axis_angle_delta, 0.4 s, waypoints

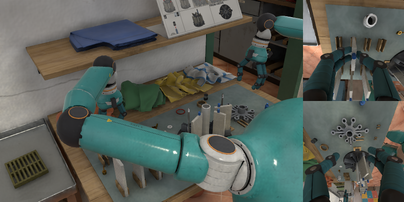R 428 -251 188, 0 26 -97, -100 0 0, 69, tips 0 -44 146, 12 42 147, -12 43 146. L 533 303 145, 0 0 -100, 0 -100 0, 6, tips 0 12 146, 12 -11 147, -12 -11 147. Base. Camera -257 574 753, 74 -41 -53, -51 -86 -6

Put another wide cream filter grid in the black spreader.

right position: 0.0 0.0 0.0; rotation: -0.55 -0.06 -0.83 0.2; gripper: 7.0; thumb: 0.0 0.0 0.0; index: 0.0 0.1 0.0
left position: 0.0 0.0 0.6; gripper: 0.0; thumb: 0.0 -2.5 -1.5; index: 0.0 1.9 -0.9; middle: 0.0 2.0 -1.0
